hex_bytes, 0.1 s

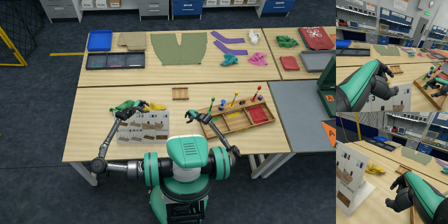R 145 1514 893, -43 90 -3, -22 -8 97, 16, tips 15 25 124, 15 69 125, 7 44 74, -10 40 66, -21 39 60. L -138 1357 890, 76 63 11, 5 11 -99, 17, tips 15 -25 124, 15 -69 126, 6 -43 74, -10 -41 66, -21 -39 59. Base. Camera 1725, 0 84 53, 100 0 0

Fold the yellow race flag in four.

7DE88B8517D781480ECDB8007F380080081A800800800800800800800800800800800800800800800800D31800800800800800800800800800800800800800800800800800800
